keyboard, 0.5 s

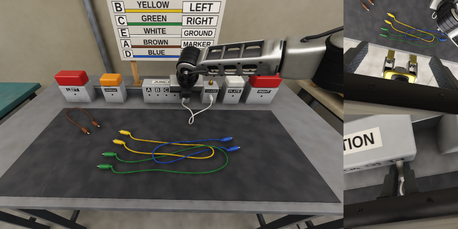R 49 333 470, 0 87 49, 100 0 -1, 12. L -106 -45 308, 0 100 0, 100 0 0, 110. Base. Head 0 43. Camera 386, 0 68 73, 100 0 0

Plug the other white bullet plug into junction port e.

R> s8 x12
